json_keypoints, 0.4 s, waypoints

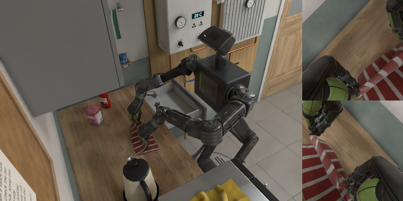R 497 -156 1001, 1 7 -100, 92 40 4, 0, tips 18 46 122, 23 58 126, 4 53 124, -13 49 122, -28 51 110. L 518 9 1003, 1 -4 -100, -96 29 -3, 0, tips 15 -39 125, 19 -51 126, 2 -47 125, -13 -47 122, -28 -49 109. Base. Camera 802 875 2002, -29 -73 -62, -90 43 -9
{"right": {"points": [495.5, -164.2, 1121.1, 488.1, -160.3, 1000.9, 506.4, -152.4, 1001.7], "thumb": [18.1, 45.6, 121.6], "index": [23.4, 58.0, 126.4], "middle": [3.9, 52.7, 124.4], "ring": [-12.8, 49.4, 121.8], "little": [-27.5, 50.8, 109.6]}, "left": {"points": [516.4, 13.9, 1122.9, 508.6, 12.0, 1002.7, 527.7, 6.3, 1003.2], "thumb": [14.5, -38.9, 125.3], "index": [19.2, -50.8, 125.6], "middle": [2.3, -47.1, 125.3], "ring": [-12.8, -46.8, 122.0], "little": [-28.0, -48.6, 109.5]}, "base": [0.0, 0.0, 0.000]}

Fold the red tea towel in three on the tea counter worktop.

{"right": {"points": [465.6, -165.8, 1098.6, 464.8, -159.3, 978.4, 483.1, -151.5, 980.3], "thumb": [18.4, 64.2, 112.2], "index": [20.2, 39.9, 119.2], "middle": [4.4, 48.2, 121.8], "little": [-27.7, 51.7, 109.6]}, "left": {"points": [485.2, 15.5, 1099.9, 485.2, 13.2, 979.5, 504.9, 7.4, 981.4], "thumb": [18.5, -70.8, 110.3], "index": [19.5, -32.6, 118.1], "middle": [4.4, -39.9, 121.4], "ring": [-12.8, -46.7, 122.0]}, "base": [0.0, 0.3, 0.001]}
